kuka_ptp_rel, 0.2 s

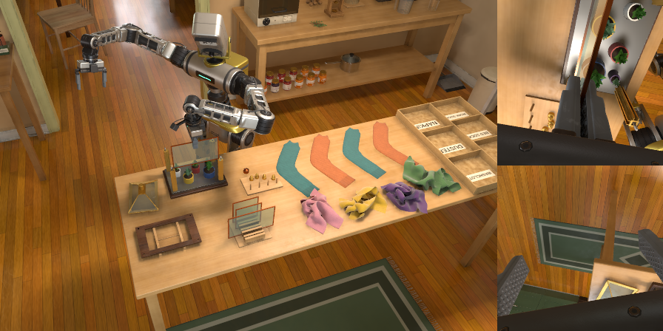R joints 138 76 -120 94 -78 89 -58, 446 -429 316, 28 9 -96, -93 27 -24, 110. L joints 100 50 -82 107 101 -103 26, 417 210 274, 0 0 -100, -54 -84 0, 3. Torso joints 482. Base. Camera 1358 1179 1449, -58 -42 -69, -61 79 3

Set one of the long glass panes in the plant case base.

L: PTP_REL {A1 -0.50, A2 0.01, A3 -0.21, A4 0.14, A5 -0.47, A6 0.49, A7 0.00}
L: GRIP(0.0)
